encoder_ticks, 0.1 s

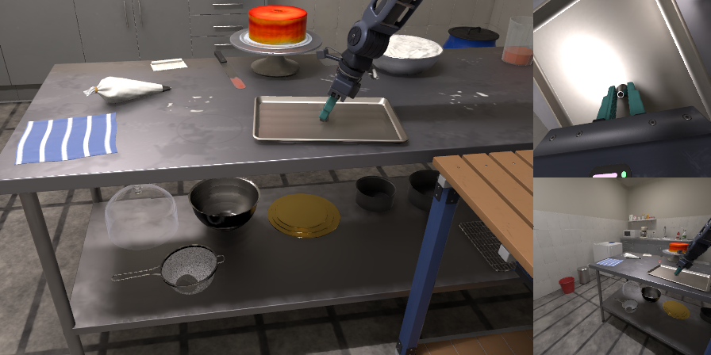R joints -56 32 -2 119 43 8 127, 531 490 866, 16 36 -92, 91 -41 0, 20. Camera -604 842 1411, 83 -14 -54, -16 -99 1
1413,2411,2025,3403,2535,2143,3497,20

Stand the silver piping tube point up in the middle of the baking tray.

1414,2411,2025,3403,2535,2143,3496,60
